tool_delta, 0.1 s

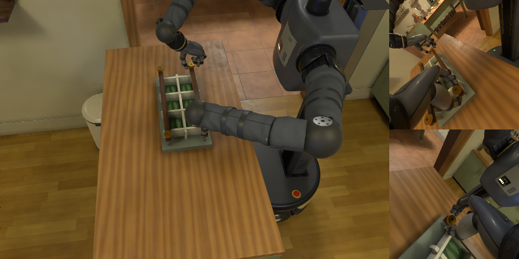R -12 839 980, 0 100 0, 89 0 46, 33, tips 15 23 124, 23 71 125, 7 71 125, -10 40 66, -22 39 59. L 32 837 652, 0 100 -1, -8 -1 -100, 33, tips 15 -23 124, 24 -71 125, 6 -71 125, -10 -40 66, -22 -39 59. Base. Camera 930, 0 79 61, 100 0 0

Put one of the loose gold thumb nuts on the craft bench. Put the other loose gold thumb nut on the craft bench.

R501500500500500554499t500500500i500500500m500500500r500500500l500500500 L501499500501500554500t500500500i500500500m500500500r500500500l501500499 B500500500
